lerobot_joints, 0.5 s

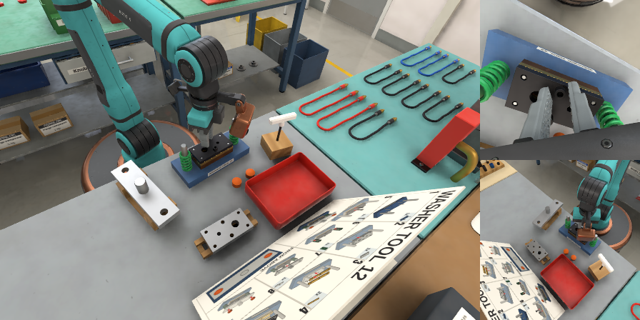R joints -19 -17 120 0 77 -25, 452 136 73, 0 0 -100, -70 72 0, 21. Camera 892 -63 575, -51 37 -77, 52 85 6
{"j1.pos": -19.2, "j2.pos": -17.3, "j3.pos": 119.7, "j4.pos": -0.1, "j5.pos": 77.3, "j6.pos": -25.1, "grip.pos": 19}

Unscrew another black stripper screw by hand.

{"j1.pos": -19.2, "j2.pos": -17.2, "j3.pos": 119.7, "j4.pos": -0.1, "j5.pos": 77.4, "j6.pos": 14.7, "grip.pos": 19}
